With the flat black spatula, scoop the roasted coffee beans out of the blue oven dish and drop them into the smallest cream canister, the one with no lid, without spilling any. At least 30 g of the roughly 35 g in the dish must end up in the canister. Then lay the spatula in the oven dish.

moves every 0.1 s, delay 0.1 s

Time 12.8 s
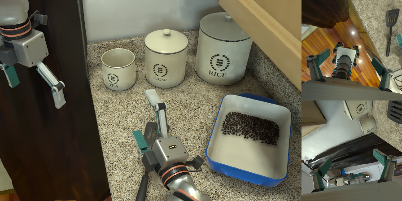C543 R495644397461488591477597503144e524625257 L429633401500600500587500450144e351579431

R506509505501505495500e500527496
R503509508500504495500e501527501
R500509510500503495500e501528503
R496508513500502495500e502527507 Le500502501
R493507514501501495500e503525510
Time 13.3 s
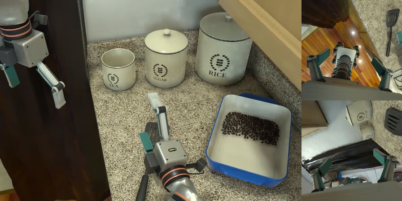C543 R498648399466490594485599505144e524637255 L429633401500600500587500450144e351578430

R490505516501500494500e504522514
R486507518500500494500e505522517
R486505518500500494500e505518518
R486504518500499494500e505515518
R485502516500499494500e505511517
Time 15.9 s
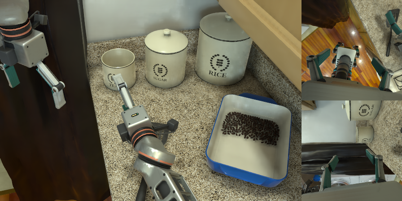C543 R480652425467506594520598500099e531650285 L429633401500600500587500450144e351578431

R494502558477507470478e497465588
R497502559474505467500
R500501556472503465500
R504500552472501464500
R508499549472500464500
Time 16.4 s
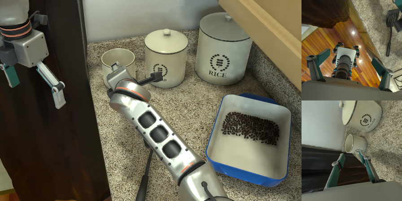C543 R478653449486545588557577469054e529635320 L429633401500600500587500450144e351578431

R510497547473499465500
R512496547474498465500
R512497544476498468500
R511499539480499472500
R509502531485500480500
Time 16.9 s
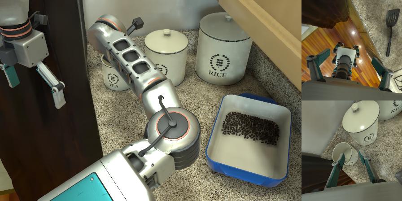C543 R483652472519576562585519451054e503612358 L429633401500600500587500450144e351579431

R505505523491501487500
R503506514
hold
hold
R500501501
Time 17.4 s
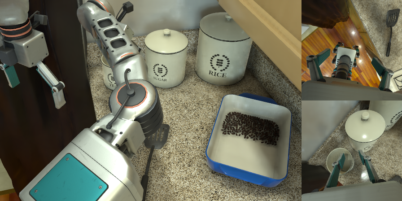C543 R484653479531579553586500450054e493611366 L429633401500600500587500450144e351579431

hold
hold
hold
R500501500
R500504501
R500510503
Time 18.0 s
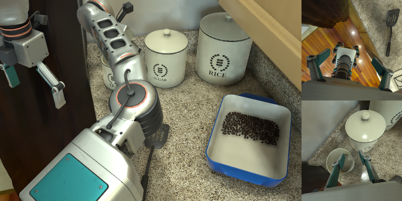C543 R484654479531579553586500449054e493612366 L429633401500600500587500450144e351579431

R500519503
R500527503
R500531502
R500532501
R500525501
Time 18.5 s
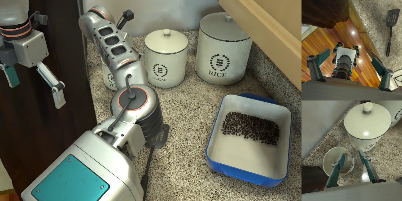C543 R484661480531579553586500449054e494616367 L429633401500600500587500450144e351579431

R499518500
R499509500
hold
hold
hold
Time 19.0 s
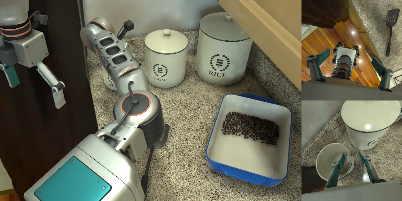C543 R484669481531579553586500449054e495620367 L429633401500600500587500450144e351579431

hold
R500500500500499500460
R500500500500499500460
R500500500500500500460
R500500500500500500460
R500500500500500500472
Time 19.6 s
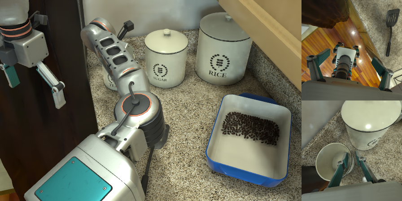C543 R484669480531579553586500450014e495620367 L429633401500600500587500450144e351579431

hold
R500500500500500500500
hold
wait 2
R500493500e499493499
R501485499
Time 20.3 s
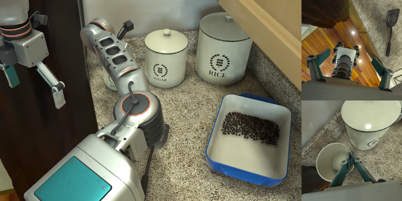C543 R484669480531579553587500450006e495620367 L429633401500600500587500450144e351579431

R502474496
R503470489
R507474476
R513483461
R522491450
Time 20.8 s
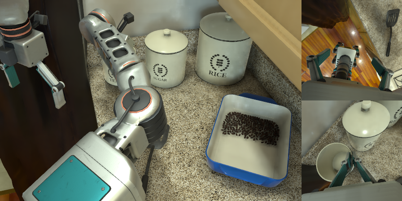C543 R486659476531579553587500450006e500613362 L429633401500600500587500450144e351578431

R530495444
R537497445e541495451
R541497448e538498449
R545498451e534502450
R547498454e531505449
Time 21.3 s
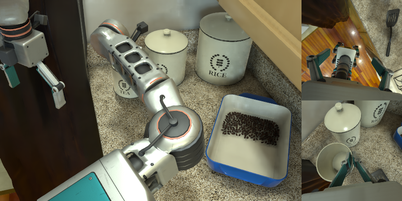C543 R497657456531578554587500450006e514612345 L429634401500600500587500450144e351579431

R551499458e527506450
R554499463
R558500469
R560501474
R563501479
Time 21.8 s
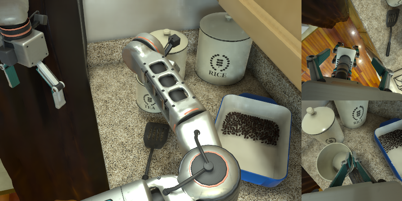C543 R521657438531579553587500450006e527616321 L429633401500600500587500450144e351579431

R564502484
R560505489
R552510494
R534518498
R517523499
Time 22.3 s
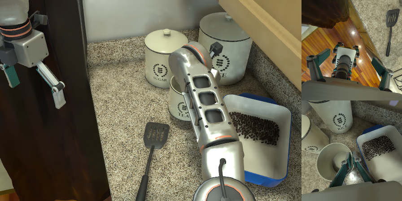C543 R544659432530579553587500450006e530621315 L429633401500600500587500450144e351579431

R505524500
R501519500
Re500500500
R499505500
hold
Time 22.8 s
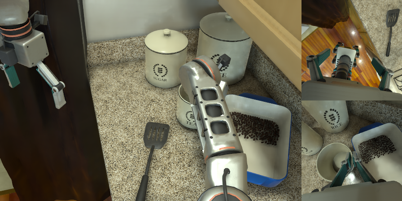C543 R549668432531579553586500450006e530624313 L429633401500600500587500450144e351578431

hold
R500500500
hold
hold
R501498500
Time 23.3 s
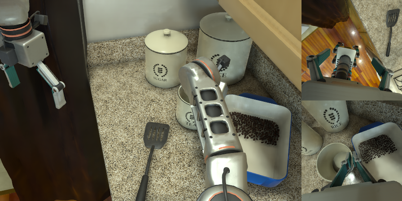C543 R549668432531579553587500450006e530624313 L429634401500600500587500450144e351578431

R504499499
R507499498
R509501497
R509501497
R508502498
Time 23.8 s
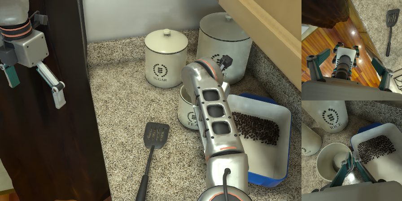C543 R551668432531579553587500450006e530625313 L429633401500600500587500450144e351578431

R505502499
R502502499
hold
hold
hold
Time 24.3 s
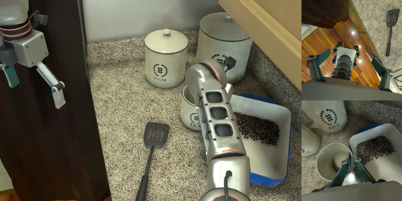C543 R552668431531579554587500450006e531625312 L429633401500600500587500450144e351578431

hold
R502501499500500500540
R502501499500500500540
R502501499500501500540
R501501499500501500540
R500501500500500500532
R499500500
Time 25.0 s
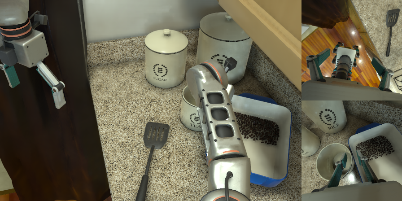C543 R553669431531579554586500450047e531625312 L429633401500600500587500450144e351578431

hold
hold
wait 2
R500496500
R500488501
R497474498
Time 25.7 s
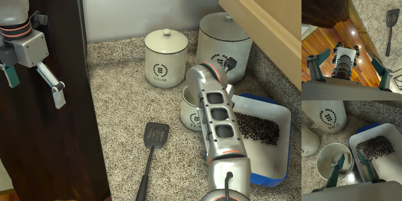C543 R553668431531579554587500450057e531625312 L429633401500600500587500450144e351578431

R491459493
R479454482499498500500
R463461468497495500500
R450476457495492500500
R442490451494489500500e502489464
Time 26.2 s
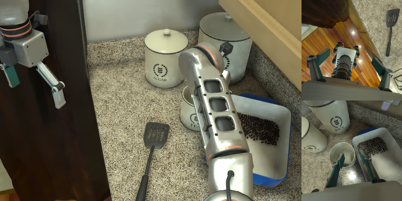C543 R545653424529579554588500453057e531620309 L429633401500600500587500450144e351578431

R440502448492488501500
R440511447490488503500
R441519446488489504500
R443525447486489505500
R445528448486490506500
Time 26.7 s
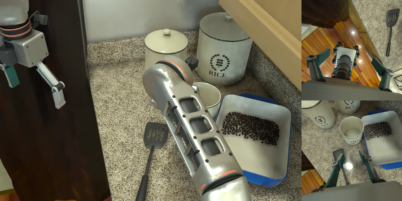C543 R520655403520585548595497468057e531618294 L429633401500600500587500450144e351578431

R448531449487491506500
R453531453488492506500
R461530459490494505500
R470525468493496504500
R480519478
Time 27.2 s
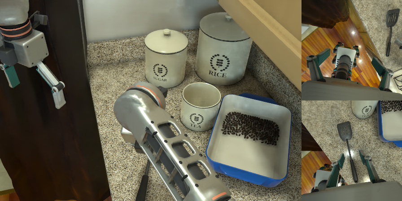C543 R500667383509593536598499479057e531620286 L429633401500600500587500450144e351578431

R488512486
R494506493499499501500
hold
hold
hold
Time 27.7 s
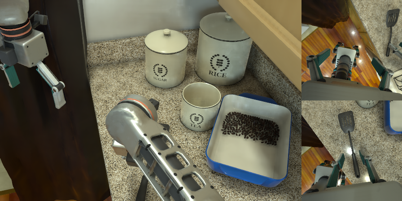C543 R496671378507594534598500481057e531622283 L429633401500600500587500450144e351578431

hold
R501505500
R502510500e500500498
R503520499
R503526498
R502528498
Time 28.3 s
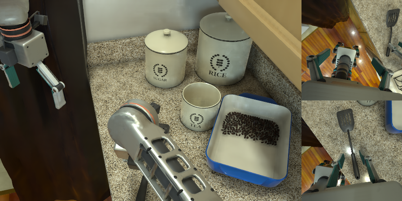C543 R497675378506594534598500481057e531622282 L429634401500600500587500450144e351579431

R501527499
R500521500
R500517501
R500511501
R501508500
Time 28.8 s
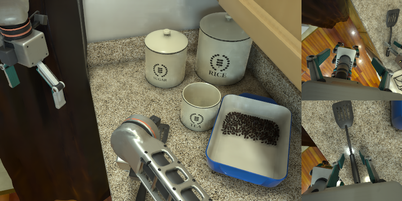C543 R497685378507594534598500481057e532626281 L429633401500600500587500450144e351579431

R500504500
hold
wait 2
R500500500500500500460
R500500500500500500460
R500500500500500500460
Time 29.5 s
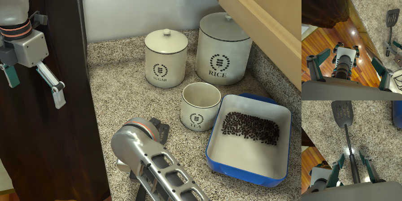C543 R497686378506594534598500481057e532627281 L429633401500600500587500450144e351579431

hold
R500500500500500500460
hold
hold
hold
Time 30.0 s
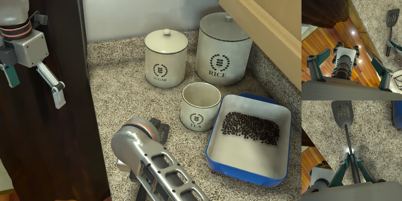C543 R497686378506594534598500481017e532627281 L429633401500600500587500450144e351579431

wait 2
R500497500
R500494500
R500487501
R500482502
R500480506500499500500
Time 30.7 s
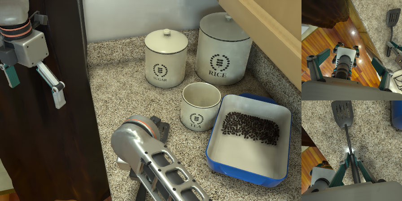C543 R497684378506594534598500481017e532627281 L429633401500600500587500450144e351579431

R501482514500498500500
R503488529500496500500
R505495542500495500500
R506499551500494500500e501492544
R507500554501494499500
